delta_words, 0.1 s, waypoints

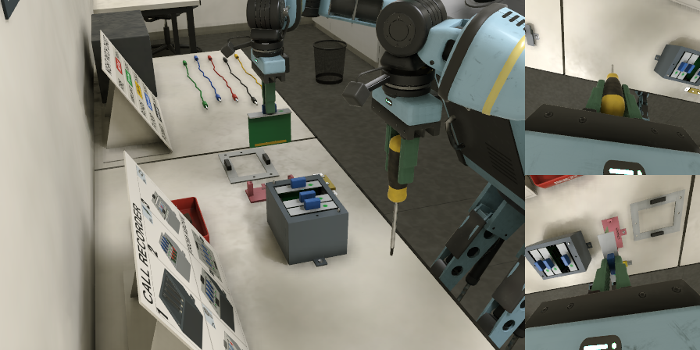R -3 473 1191, 0 100 0, -26 0 97, 11. L 184 390 722, 1 100 0, -26 0 97, 29. Base. Camera 702, -2 48 88, 100 4 0

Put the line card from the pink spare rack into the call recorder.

R right 3 up 11 near 11 tipaway 0 close 11 L right 0 tipaway 0 close 29 B499500500
